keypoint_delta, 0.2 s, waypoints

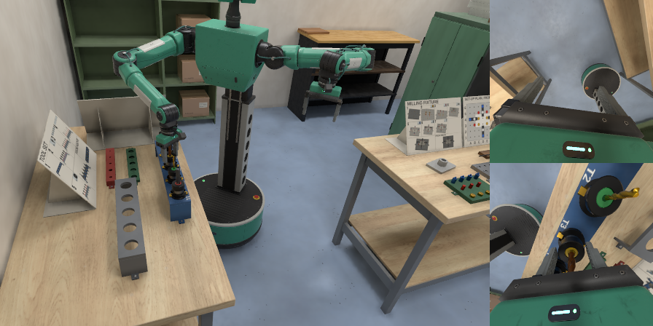R -259 807 1209, 0 100 0, -53 1 -84, 57. L 343 536 1176, 0 100 0, -93 0 36, 110. Base. Camera 960, 5 56 83, 100 -9 0

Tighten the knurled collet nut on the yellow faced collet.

R499500500504500507497500495 L500500500500500500500500500 B500500500
